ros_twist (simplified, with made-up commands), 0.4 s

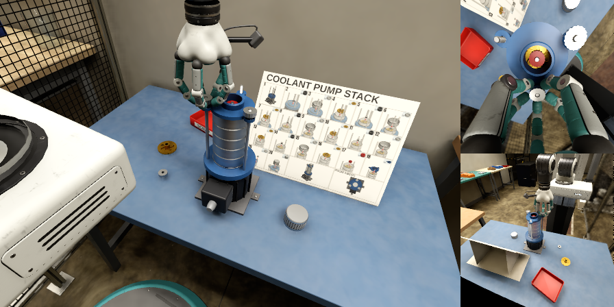R 425 -41 312, -1 0 -100, -95 31 0, 29, tips 0 -23 147, 22 -7 146, 13 18 146, -13 18 146, -21 -7 146. Base. Camera 34 -304 584, 66 33 -68, 48 -88 3

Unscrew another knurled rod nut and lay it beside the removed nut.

twist: {linear: {x: -0.001, y: -0.002, z: 0.006}, angular: {x: 0.02, y: -0.01, z: -0.72}}
gripper: {position: 0.034}
thumb: {thumb_x: 0.000, thumb_y: 0.004, thumb_z: 0.000}
index: {index_x: -0.004, index_y: 0.001, index_z: 0.003}
middle: {middle_x: 0.000, middle_y: 0.000, middle_z: 0.000}
ring: {ring_x: 0.002, ring_y: -0.001, ring_z: 0.001}
little: {little_x: 0.003, little_y: -0.001, little_z: 0.003}
cmd_vel: {linear: {x: 0.000, y: 0.000}, angular: {z: 0.000}}
